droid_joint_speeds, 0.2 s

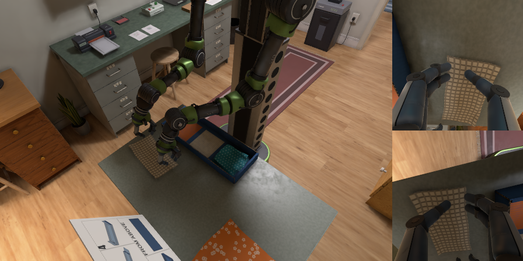R joints -15 8 90 -13 -61 -158, 569 -92 47, -1 0 -100, -100 7 1, 25, tips 0 -21 146, 12 20 147, -12 20 146. L joints -16 10 89 -14 -60 -160, 579 118 46, 0 0 -100, 100 2 0, 25, tips 0 22 145, 12 -20 147, -12 -20 147. Torso joints 700. Base. Camera 828 678 950, -38 -52 -77, -75 65 -7

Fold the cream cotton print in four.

[0.00, -0.03, -0.14, -0.08, 0.22, 0.12, 0.80, 0.000, 0.000, 0.000, 0.000, 0.000, 0.000, 0.000, 0.000, 0.000, -0.02, 0.01, -0.18, -0.10, 0.15, 0.16, 0.80, 0.000, 0.000, 0.000, 0.000, 0.000, 0.000, 0.000, 0.000, 0.000, 0.000, 0.000, 0.000, 0.00]
